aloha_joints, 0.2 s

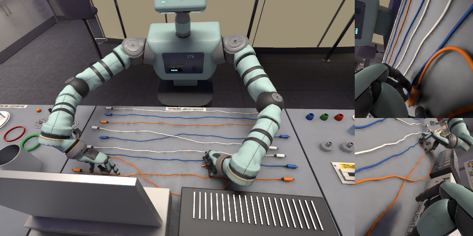R joints 70 61 -40 75 130 -87 -46, 622 -254 57, 25 0 -97, 2 100 0, 61, tips 13 -11 103, 13 89 104, 5 37 62. L joints 81 39 -55 58 159 -124 -92, 559 108 2, 11 -41 -91, 96 27 0, 16, tips 14 -19 90, 14 -59 92, 6 -36 62. Torso joints 176. Base. Camera 857 60 634, -65 -10 -75, -8 99 -6
[1.409, 0.672, -0.968, 1.016, 2.782, -2.156, -1.614, 0.20, 0.014, -0.019, 0.090, 0.014, -0.059, 0.092, 0.006, -0.036, 0.062, 1.223, 1.060, -0.706, 1.302, 2.274, -1.519, -0.803, 0.76, 0.013, -0.011, 0.103, 0.013, 0.089, 0.104, 0.005, 0.037, 0.062, 0.176, 0.000, 0.000, 0.000]

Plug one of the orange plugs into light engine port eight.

[1.404, 0.670, -0.966, 1.017, 2.775, -2.152, -1.618, 0.20, 0.014, -0.019, 0.090, 0.014, -0.059, 0.092, 0.006, -0.036, 0.062, 1.223, 1.060, -0.706, 1.301, 2.274, -1.519, -0.804, 0.76, 0.013, -0.011, 0.103, 0.013, 0.089, 0.104, 0.005, 0.037, 0.062, 0.176, 0.000, 0.000, 0.000]
